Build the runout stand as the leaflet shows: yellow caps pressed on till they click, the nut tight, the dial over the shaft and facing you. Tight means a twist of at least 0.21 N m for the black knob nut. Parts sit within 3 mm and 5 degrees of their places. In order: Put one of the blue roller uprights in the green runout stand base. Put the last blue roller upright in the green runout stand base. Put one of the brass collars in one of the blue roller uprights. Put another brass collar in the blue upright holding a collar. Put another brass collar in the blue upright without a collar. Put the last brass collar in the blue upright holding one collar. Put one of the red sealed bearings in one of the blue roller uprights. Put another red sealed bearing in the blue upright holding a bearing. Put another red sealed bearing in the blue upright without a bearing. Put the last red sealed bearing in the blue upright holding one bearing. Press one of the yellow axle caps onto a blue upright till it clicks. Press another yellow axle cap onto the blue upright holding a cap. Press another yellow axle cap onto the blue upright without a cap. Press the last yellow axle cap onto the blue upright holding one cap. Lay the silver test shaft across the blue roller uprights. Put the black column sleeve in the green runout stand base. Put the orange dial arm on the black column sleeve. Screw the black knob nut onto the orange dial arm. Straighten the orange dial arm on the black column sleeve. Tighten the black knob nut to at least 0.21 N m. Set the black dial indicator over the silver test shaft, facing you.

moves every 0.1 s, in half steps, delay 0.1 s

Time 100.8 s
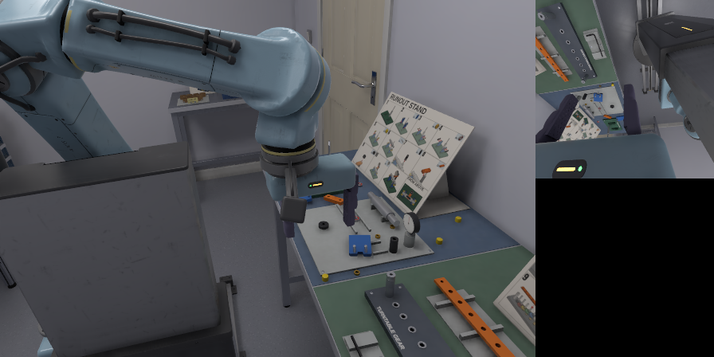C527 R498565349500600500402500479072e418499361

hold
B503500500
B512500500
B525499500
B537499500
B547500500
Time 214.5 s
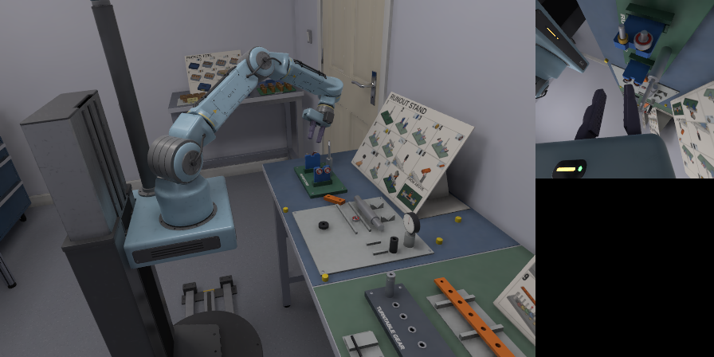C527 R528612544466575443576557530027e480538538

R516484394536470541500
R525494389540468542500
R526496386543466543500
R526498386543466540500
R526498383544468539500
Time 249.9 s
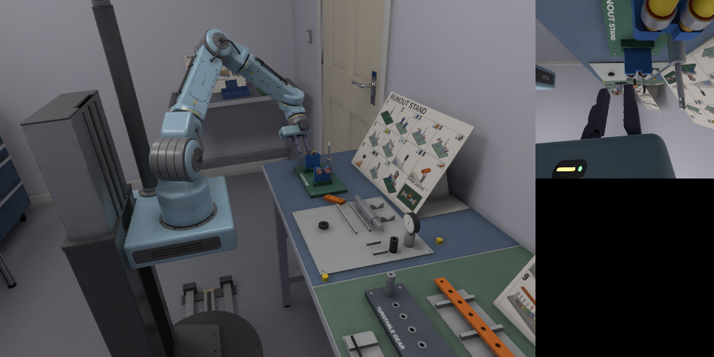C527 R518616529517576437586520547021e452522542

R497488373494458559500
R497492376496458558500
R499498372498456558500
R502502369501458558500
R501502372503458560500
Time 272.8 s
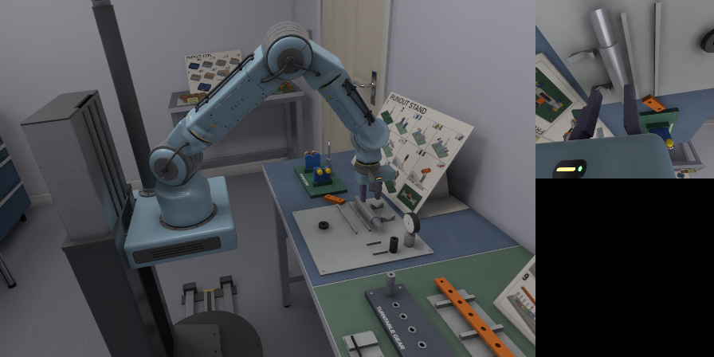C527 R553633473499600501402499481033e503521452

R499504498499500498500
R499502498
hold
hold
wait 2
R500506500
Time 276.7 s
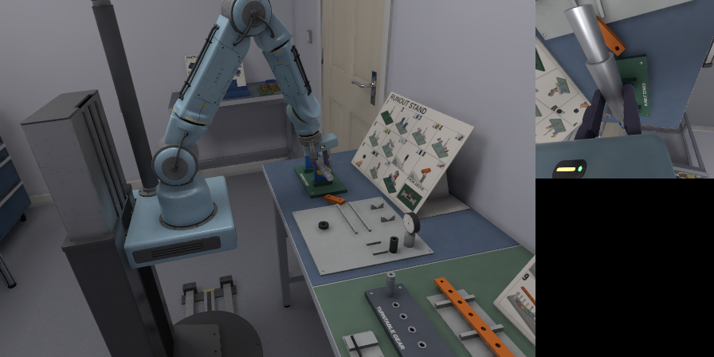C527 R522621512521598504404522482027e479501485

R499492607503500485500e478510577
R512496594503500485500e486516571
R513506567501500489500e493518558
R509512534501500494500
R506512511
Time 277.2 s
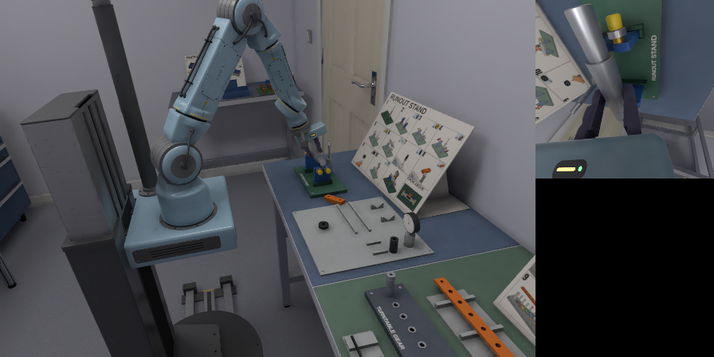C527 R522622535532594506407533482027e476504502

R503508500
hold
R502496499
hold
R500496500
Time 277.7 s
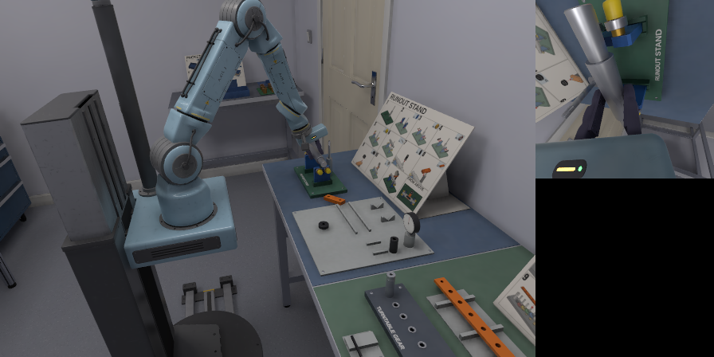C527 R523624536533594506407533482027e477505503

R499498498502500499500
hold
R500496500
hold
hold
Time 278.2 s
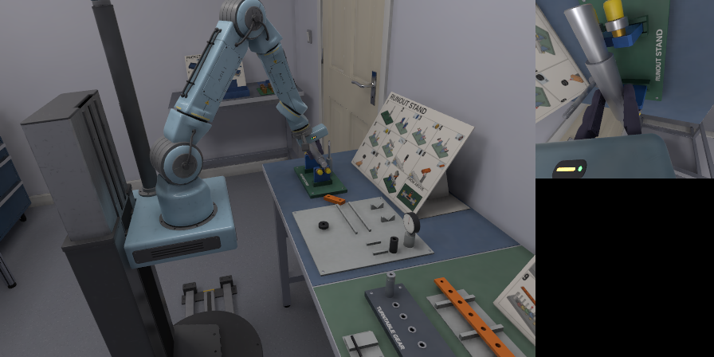C527 R523624536533594507407533482027e477505503

hold
R498498501
R500500503
R501502504
R500504503
R500504500
R499504498
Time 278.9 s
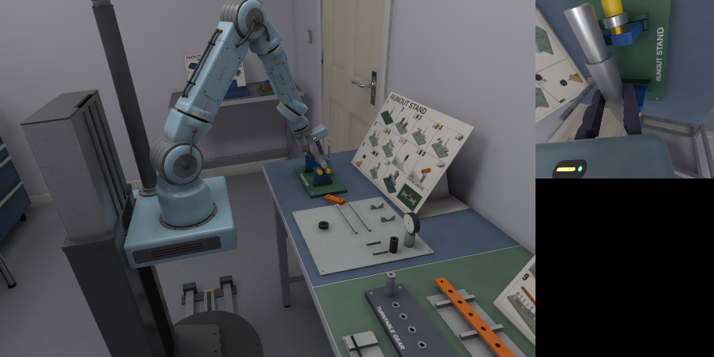C527 R523625537533594507407533482027e477507505

R499506498
R497506500
R498502501
hold
hold
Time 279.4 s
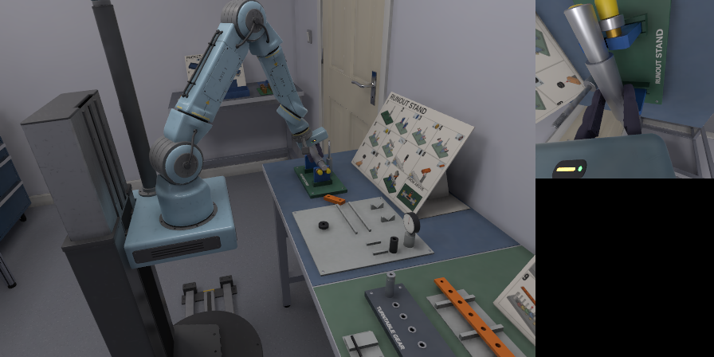C527 R523627536533594507408534482027e477507508

R500502500500500500514
R500502500500500500505
hold
R502500499
hold
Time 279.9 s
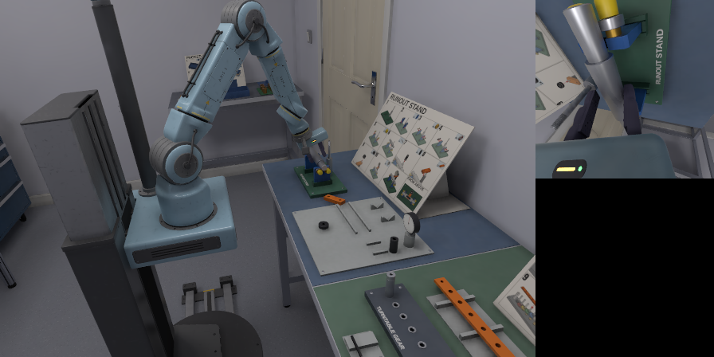C527 R523627536533594507408534482032e477508508

R499500498
R497500500
R494496499
R496490498
R495480494500498500500
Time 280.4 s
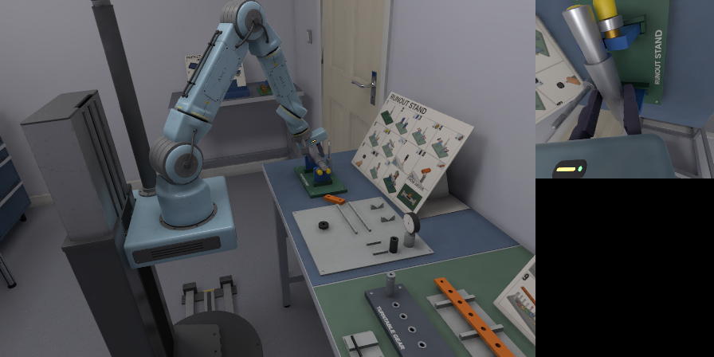C527 R523627536533594507408534482032e476507507

R494470489498496501500
R501464466496490501500
R515464439493480501500
R529470412487472500500
R540478397487468500493
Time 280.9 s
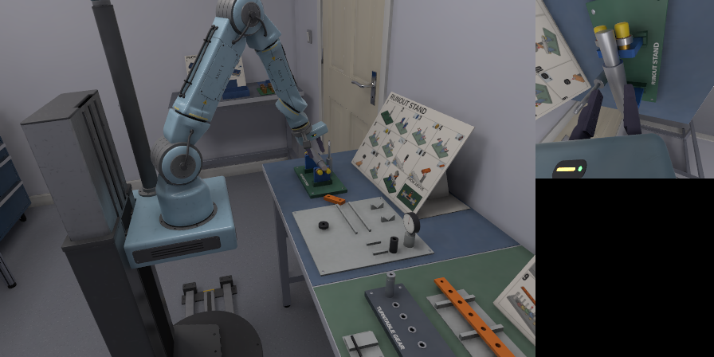C527 R524618527532595506410532471032e477501491

R543484392486464501500
R544488389486464501500
R544492389484462500500
R544496386484462500500
R546500382486462501500
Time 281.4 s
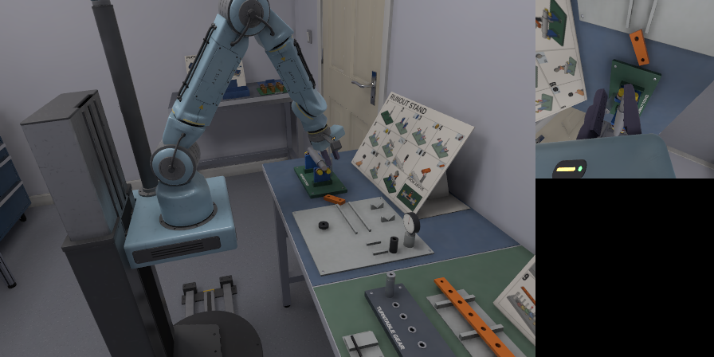C527 R536615497530595503426526438025e481500466

R549502383486460501500
R550502381486458501500
R547502381486458501500
R545506381486460501500
R543516382486460501500
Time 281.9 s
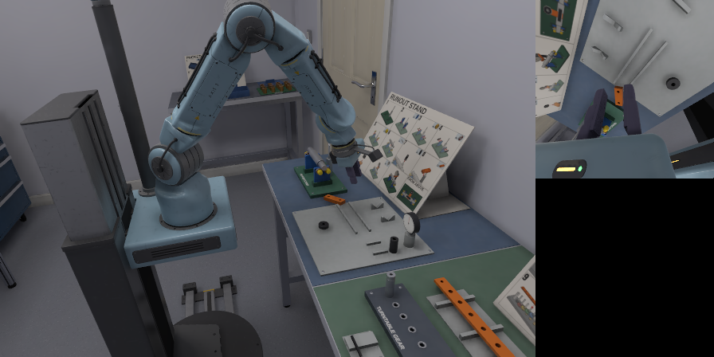C527 R549616462528596501456514411025e484507438

R541528386486460501500
R541540389486462501500
R539546396487466503500
R531546412490472503500
R522540435493480501500
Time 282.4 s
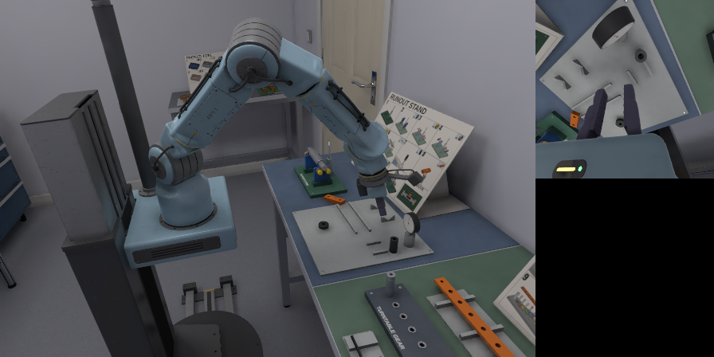C527 R559625435525597499485503401025e488522418

R513530469494488499500
R507520489
hold
hold
hold
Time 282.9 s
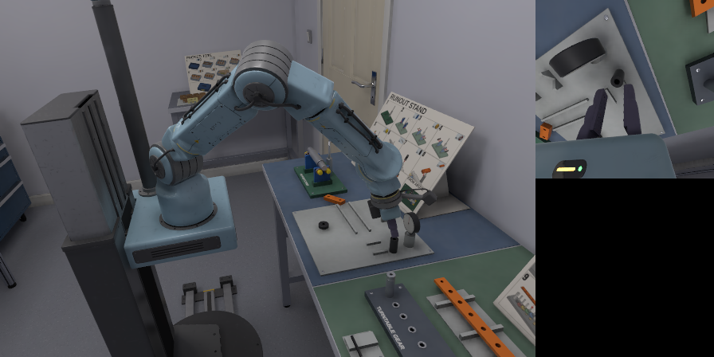C527 R561631429525597498493500400025e490526416

hold
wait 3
R502508499
R502516499
R504532499
R506542501
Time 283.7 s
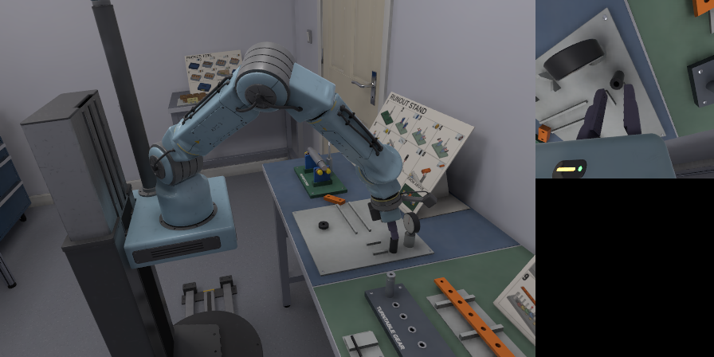C527 R562634429525597498493500400025e492528416

R506544501
R503536500
R503522500502500499500
R503512500
hold
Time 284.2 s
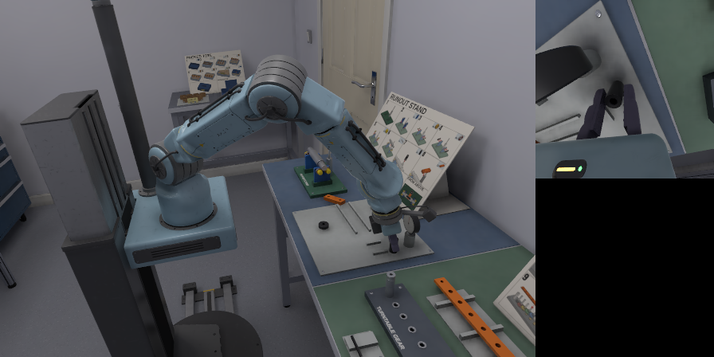C527 R563642429526597498493500400025e496533416

hold
R500500500500500500483
hold
hold
hold
hold
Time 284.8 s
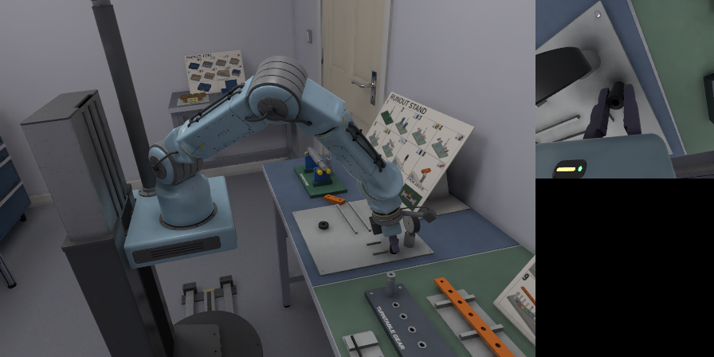C527 R563642429526597498493500400019e496533416

hold
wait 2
R500494500
R498488501
R498476510
R493466524
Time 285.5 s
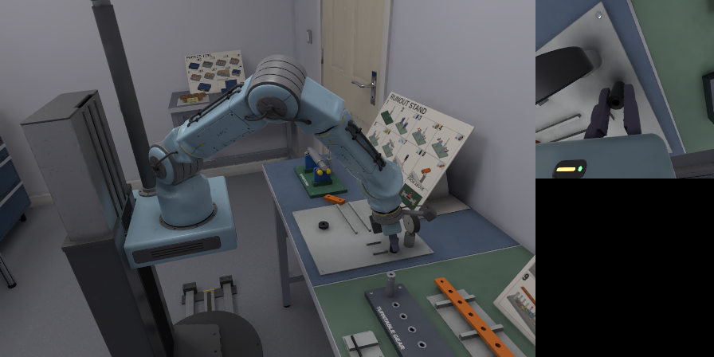C527 R563641429526597498493500400018e495531416

R486460553e490464526
R479460582
R473460602
R469458611
R470456615
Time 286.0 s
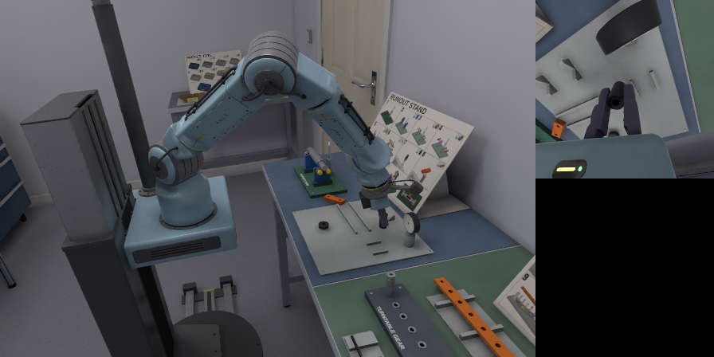C527 R558630449526597498493500400018e493519430

R473456618
R475458621
R474458622
R471458625
R468456625e491480564
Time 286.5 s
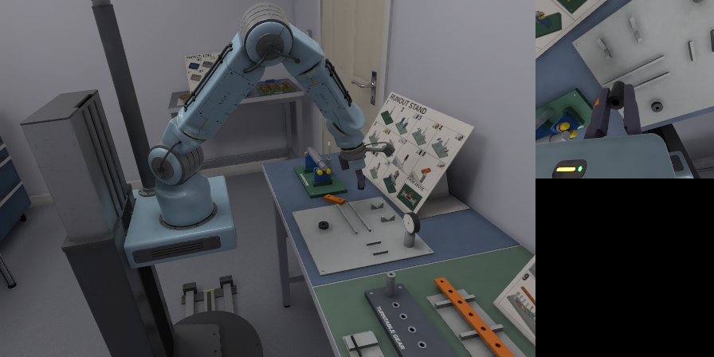C527 R550618482526597498493500400018e491509451

R474460622
R478464619
R474464617
R470464615
R469464611
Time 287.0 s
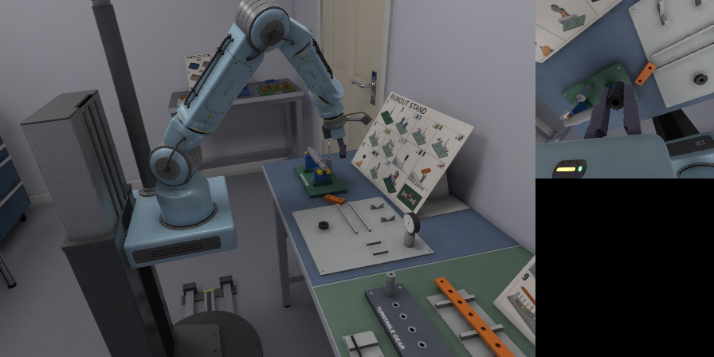C527 R543607514526597498492500400018e489506468

R474468601
R482482579
R491498549
R499508524
R500510510
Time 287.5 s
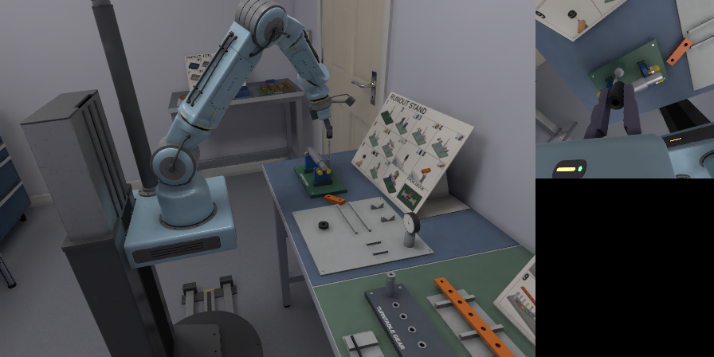C527 R538603535526597498492500400018e490507479

R501508502
hold
hold
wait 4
R500500503
R501504504
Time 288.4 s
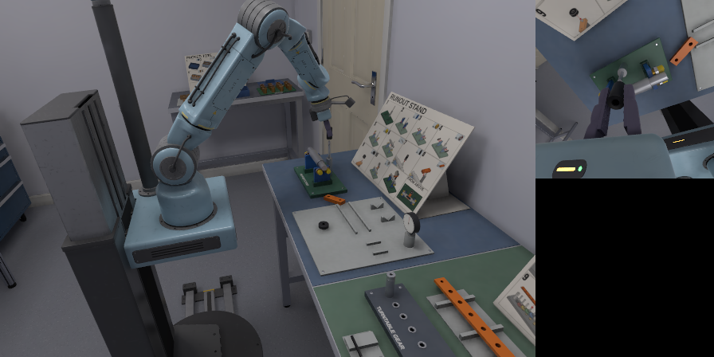C527 R538604536526597498493500400018e490508479

R503506503
R503510503499500498500
R501510502
R501510502
R500510500
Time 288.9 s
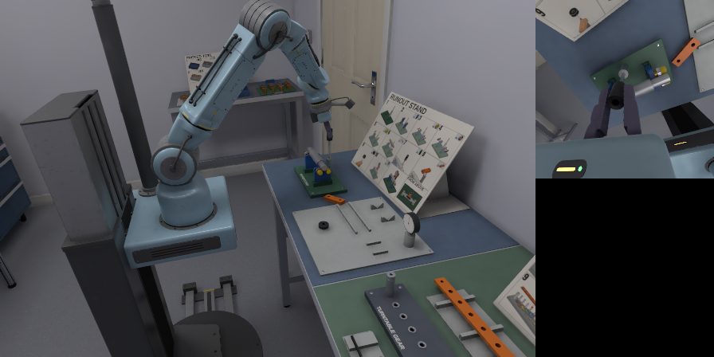C527 R539606536527596498493500400018e491509481

R498512501
R498514501
R500500500
hold
hold
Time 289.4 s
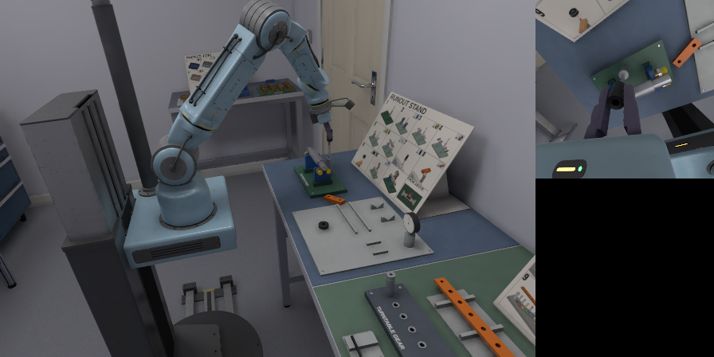C527 R539606537527596498493500400018e491509481

hold
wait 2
R500498503
R498496504
R500494503
R501492502
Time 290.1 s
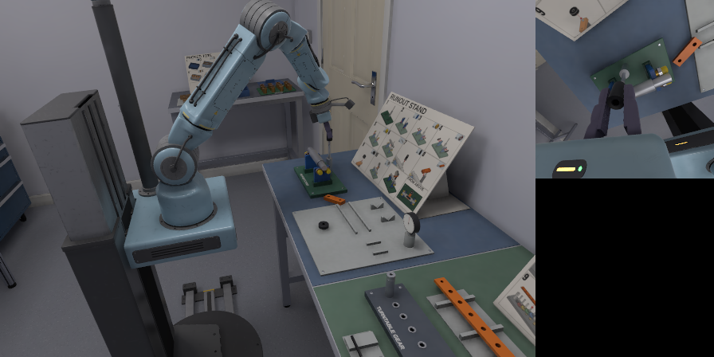C527 R538606537526596498493500400018e491509481

R501494502
R500496500
hold
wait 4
R499500498
R499502496
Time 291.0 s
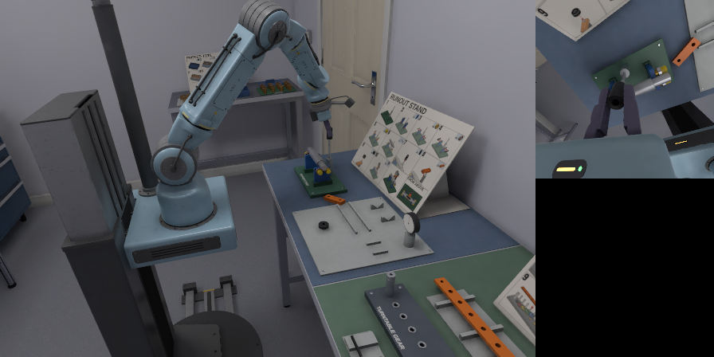C527 R538605537526596498493500400018e491509481

R499504493
R499508496
R499508498
R498510501
R500510500
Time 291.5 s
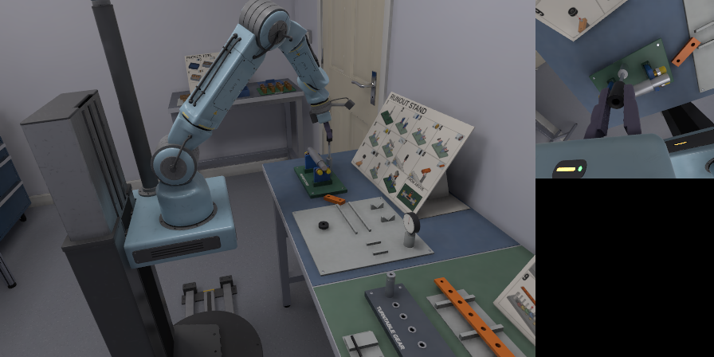C527 R538606536527596498493500400018e491509481

R500510500
R500506500
hold
hold
R501506502
